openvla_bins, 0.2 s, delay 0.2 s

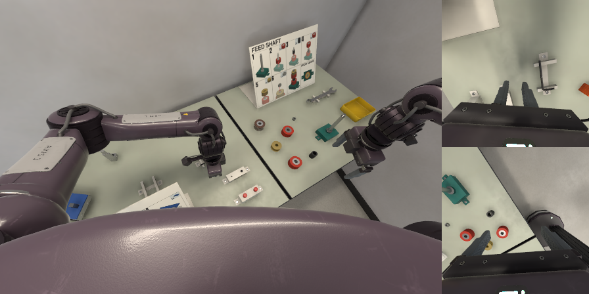R 418 43 584, 0 48 88, 1 88 -48, 110. L -30 95 692, 0 48 87, -20 -86 47, 28. Base. Camera 725, 0 -48 -88

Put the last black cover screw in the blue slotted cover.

128 128 128 128 128 128 255 158 125 136 128 114 105 64 128 128 128
